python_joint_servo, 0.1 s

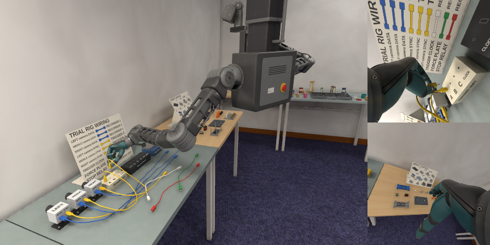R joints 111 89 -73 130 -90 91 -139, 399 -352 552, 0 0 -100, 100 0 0, 96, tips 15 -12 123, 21 106 124, 4 106 125, -13 107 122. L joints -11 48 4 91 -10 -68 26, 408 691 123, -32 66 -68, -89 -45 -2, 1, tips 18 -36 124, 16 -58 125, 7 -45 63, -10 -43 55. Torso joints 496. Base. Camera -694 1004 681, 77 -56 -30, -60 -80 -4
right.servo_j([1.931, 1.556, -1.268, 2.264, -1.563, 1.586, -2.435])
right.gripper.move(0.096)
right.move_thumb(0.015, -0.012, 0.123)
right.move_index(0.021, 0.106, 0.124)
right.move_middle(0.004, 0.106, 0.125)
right.move_ring(-0.013, 0.107, 0.122)
left.servo_j([-0.198, 0.845, 0.063, 1.593, -0.168, -1.191, 0.448])
left.gripper.move(0.001)
left.move_thumb(0.018, -0.036, 0.124)
left.move_index(0.016, -0.058, 0.125)
left.move_middle(0.007, -0.045, 0.063)
left.move_ring(-0.010, -0.043, 0.055)
torso.move(0.496)
base.move(0.000, 0.000, 0.000)

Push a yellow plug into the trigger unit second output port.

left.servo_j([-0.149, 0.821, 0.004, 1.484, -0.242, -1.133, 0.471])
left.gripper.move(0.000)
left.move_thumb(0.019, -0.052, 0.118)
left.move_index(0.019, -0.042, 0.119)
left.move_ring(-0.010, -0.042, 0.056)
